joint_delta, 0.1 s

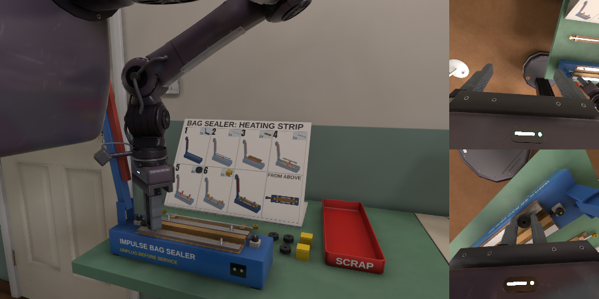R joints 101 12 -121 116 -60 -2 48, 334 -25 90, 0 0 -100, 60 80 -1, 23. L joints 140 43 -132 96 -83 33 132, 494 290 346, 0 0 -100, 0 -100 0, 110. Torso joints 771. Base. Camera -130 -349 341, 92 33 -18, 34 -94 0

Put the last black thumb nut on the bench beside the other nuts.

R530484470509539509258497 L499501500502502498502500 T502 B500500500
